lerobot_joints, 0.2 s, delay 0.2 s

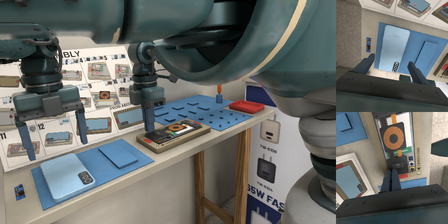R joints 77 -2 -89 85 -103 91 -4, 386 102 38, 0 0 -100, -100 -1 0, 3. L joints 86 79 -92 122 -94 86 43, 362 341 74, 0 0 -100, 1 -100 0, 92. Torso joints 380. Base. Camera -116 395 271, 77 -56 -31, -60 -80 -6
{"right_j1.pos": 77.4, "right_j2.pos": -2.2, "right_j3.pos": -88.6, "right_j4.pos": 85.3, "right_j5.pos": -102.8, "right_j6.pos": 90.8, "right_j7.pos": -3.6, "right_grip.pos": 3, "left_j1.pos": 86.1, "left_j2.pos": 78.9, "left_j3.pos": -91.8, "left_j4.pos": 121.7, "left_j5.pos": -93.9, "left_j6.pos": 85.7, "left_j7.pos": 43.4, "left_grip.pos": 83, "t1.pos": 380.5, "forward.pos": 0.0, "left.pos": 0.0, "turn_left.pos": 0.0}

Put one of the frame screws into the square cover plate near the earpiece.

{"right_j1.pos": 77.4, "right_j2.pos": -3.6, "right_j3.pos": -88.7, "right_j4.pos": 83.6, "right_j5.pos": -102.8, "right_j6.pos": 90.6, "right_j7.pos": -3.9, "right_grip.pos": 0, "left_j1.pos": 86.1, "left_j2.pos": 78.9, "left_j3.pos": -91.8, "left_j4.pos": 121.7, "left_j5.pos": -93.9, "left_j6.pos": 85.7, "left_j7.pos": 43.4, "left_grip.pos": 83, "t1.pos": 380.5, "forward.pos": 0.0, "left.pos": 0.0, "turn_left.pos": 0.0}
